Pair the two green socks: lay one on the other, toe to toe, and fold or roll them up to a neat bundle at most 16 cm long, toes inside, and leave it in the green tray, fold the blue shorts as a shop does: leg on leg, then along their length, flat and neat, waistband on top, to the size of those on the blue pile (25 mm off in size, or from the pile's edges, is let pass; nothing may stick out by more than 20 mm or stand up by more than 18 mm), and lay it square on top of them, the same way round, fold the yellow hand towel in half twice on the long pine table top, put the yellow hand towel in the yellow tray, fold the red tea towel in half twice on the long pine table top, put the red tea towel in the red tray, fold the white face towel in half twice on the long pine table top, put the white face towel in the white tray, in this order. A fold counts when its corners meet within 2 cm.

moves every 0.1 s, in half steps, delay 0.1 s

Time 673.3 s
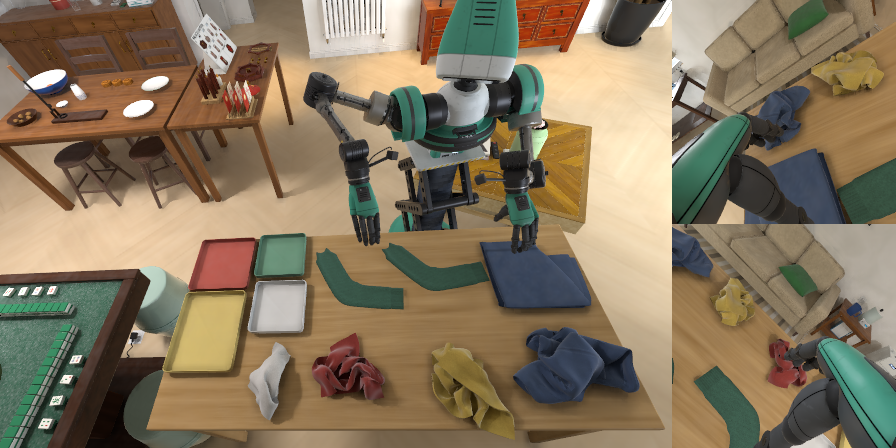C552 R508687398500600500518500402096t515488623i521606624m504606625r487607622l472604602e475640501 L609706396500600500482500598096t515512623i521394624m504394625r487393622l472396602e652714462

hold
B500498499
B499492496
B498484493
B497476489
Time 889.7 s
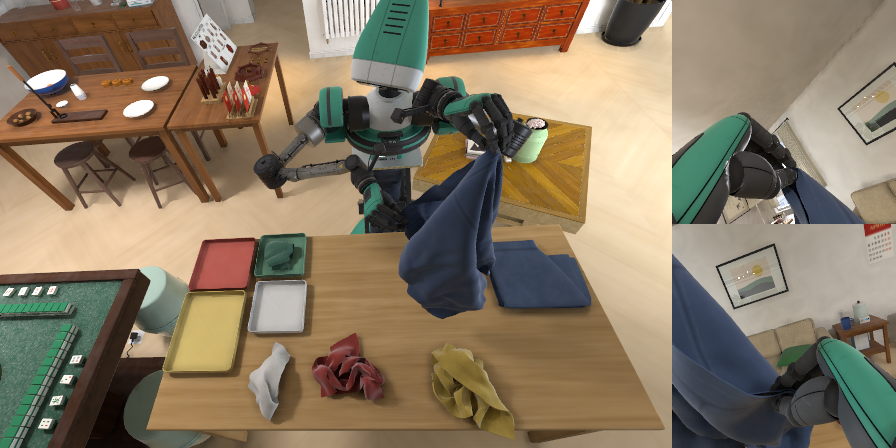C552 R529673388574546452464467413000t515538625i522549625m502548626r488547622l473549609e426686463 L565603373538542417483591538000t515459625i520447626m504450626r487453621l472451609e610654442

R462474501487496522500 L521524516503514501500e545522513
R462472501487496522500 L520524514504514500500
R464470501488498524500 L520522514504514500500
R465468503486498525500 L519522516505514502500
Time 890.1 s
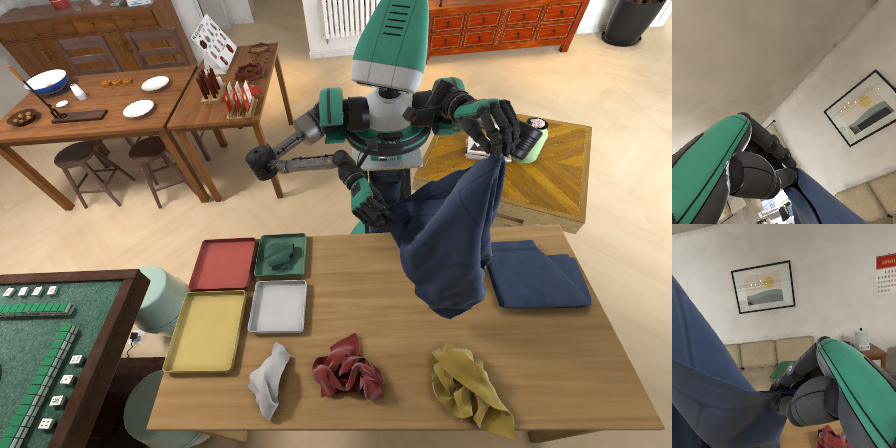C552 R520668388568553449473453416000t515538625i522549625m502548626r488547622l473549609e420680468 L569608376530544415486590542000t515459625i520447626m504450626r487453621l472451609e619659445

R467470504486498525500 L517524517505514502500
R467468504487500522500 L516524515504514500500
R467466504487502522500 L516526515504514500500
R469466503488504524500e487474518 L516526515504514500500
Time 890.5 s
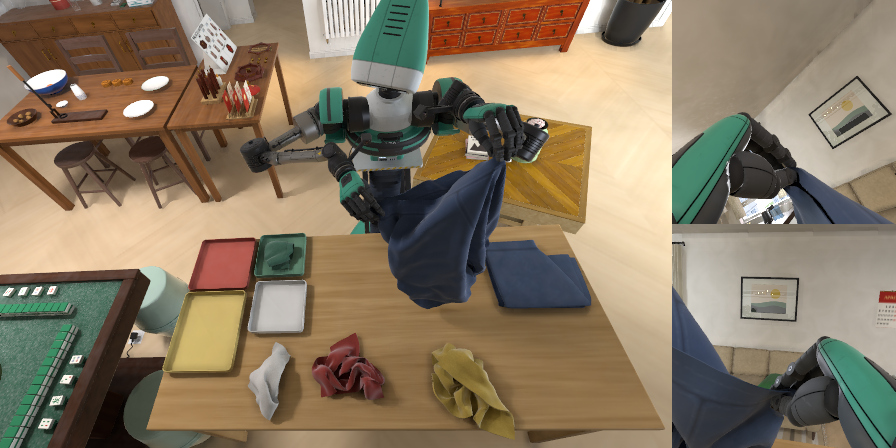C552 R512661388558559444483441421000t515538625i522549625m502548626r488547622l473549609e416676472 L572613379520547414489588546000t515459625i520447626m504450626r487453621l472451609e627664448

R470466505488504524500e489474517 L517526517504516500500
R470462507487506522500e491478516 L516528520504516500500
R469462509487508522500 L514530520506516500500
R471458509486508525500 L514528520504516500500
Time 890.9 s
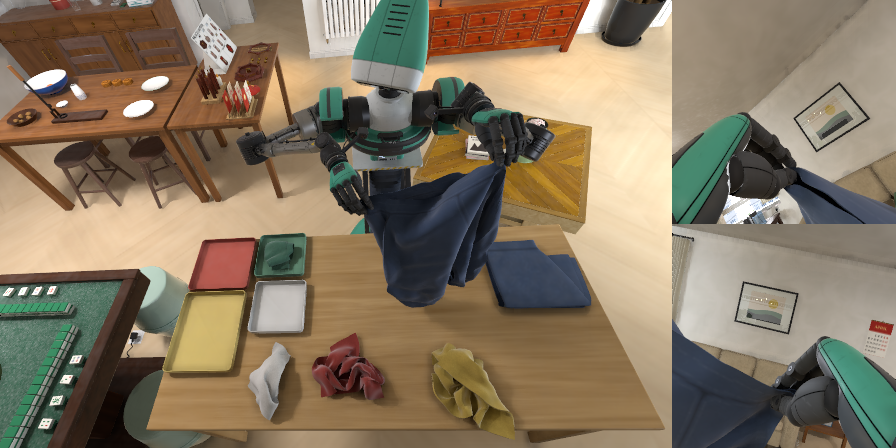C552 R505654388546562437492432427000t515538625i522549625m502548626r488547622l473549609e414671476 L576620383510550414495587550000t515459625i520447626m504450626r487453621l472451609e635669454

R471460509488510524500 L515532518507516502500
R473458508487512522500 L514530516507516502500
R476458509487512522500 L511528517504518500500
R478460510488510519500 L509528518504516500500
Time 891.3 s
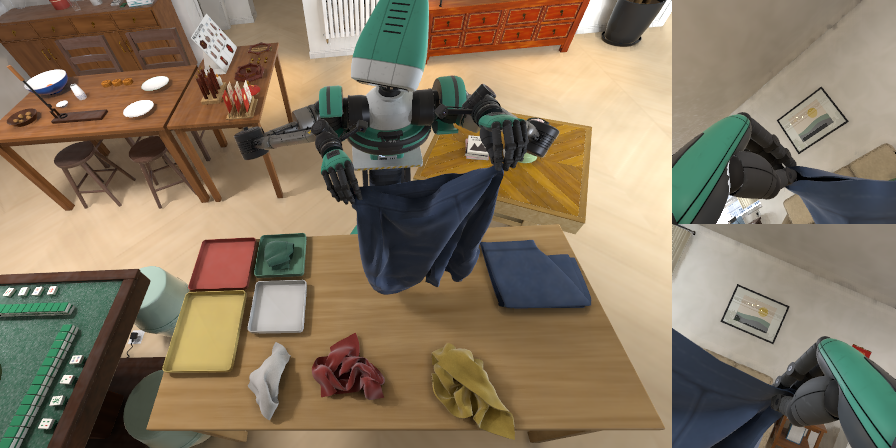C552 R499646390530562428499424435000t515538625i522549625m502548626r488547622l473549609e413667477 L578627386500554416500584554000t515459625i520447626m504450626r487453621l472451609e643673462

R480462510489510517500 L511524517504514500500
R482468509490510514500 L507520514504512499500
R487474505492508512500 L506516511504510499500
R489480504493506509500 L505514507504508499500
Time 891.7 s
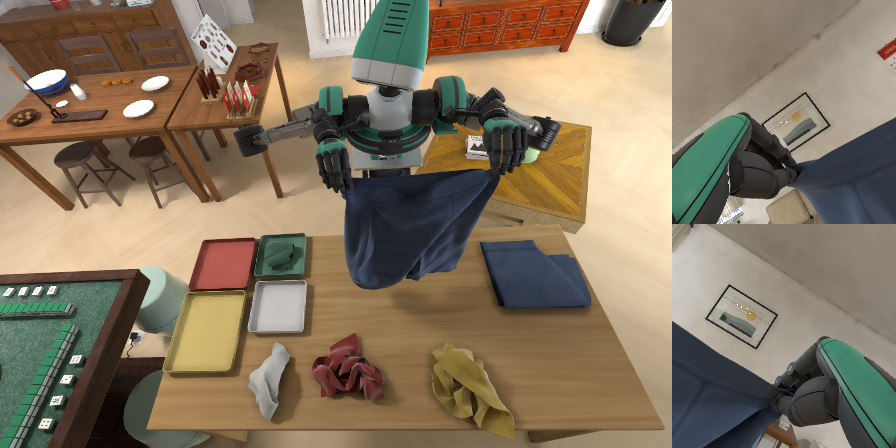C552 R494638391517559421505420441000t515538625i522549625m502548626r488547622l473549609e414665477 L579632390491556417506583555000t515459625i520447626m504450626r487453621l472451609e650676471

R490486502496506508500 L506508504
R494490502 L505504502500502500500
hold
R496498500
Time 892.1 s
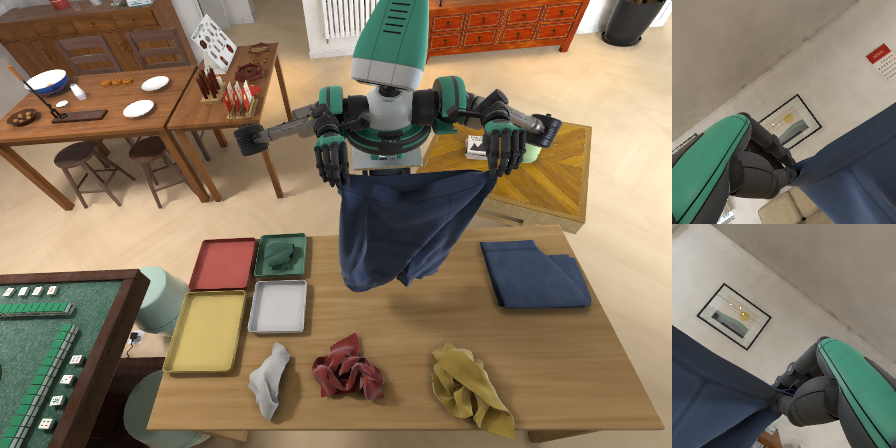C552 R493635392511558419507418443000t515538625i522550625m502548626r488547622l473549609e414663477 L579635391487557419509582556000t515459625i520447626m504450626r487453621l472451609e652676474

hold
hold
hold
hold
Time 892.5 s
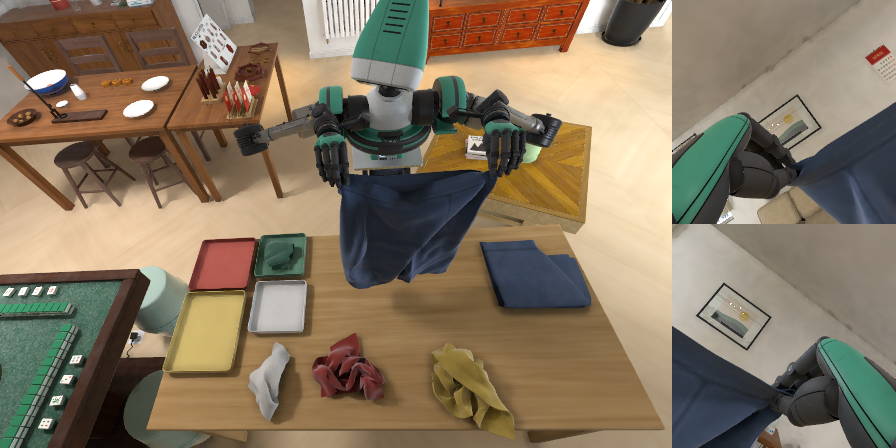C552 R493635392510558419507418443000t515538625i522550625m502548626r488547622l473549609e414663477 L579635391487557419509582556000t515459625i520447626m504450626r487453621l472451609e652676475

hold
hold
hold
hold
